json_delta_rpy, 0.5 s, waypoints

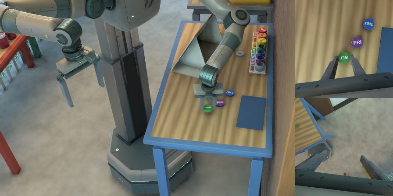R 410 -533 458, 0 0 -100, 0 -100 0, 128. L 502 20 39, -17 16 -97, 69 72 0, 44. Base. Camera 1394 -998 1356, -59 44 -67, 67 73 -11

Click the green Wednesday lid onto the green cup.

{"right": {"position": {"x": -0.1, "y": 0.6, "z": 0.3}, "rotation": {"roll": -0.1, "pitch": 0.0, "yaw": 0.0}}, "left": {"position": {"x": -34.7, "y": 212.6, "z": 25.6}, "rotation": {"roll": 0.0, "pitch": 0.2, "yaw": -13.3}, "grip": 0.27}, "base": {"forward": 0.0, "left": 0.1, "turn_left": 0.0}}
